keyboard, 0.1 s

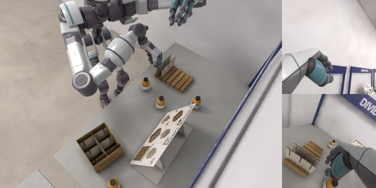R 95 1015 964, 3 100 -2, 81 -4 -59, 14, tips 22 41 153, 34 76 154, 9 75 154. L 155 554 777, -36 41 -84, -59 60 55, 16, tips 21 -40 154, 34 -76 155, 9 -76 155. Base. Camera 1213, 1 82 57, 100 -1 0

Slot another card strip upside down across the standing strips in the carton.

R> d18 f3 w14 x1 L> x1
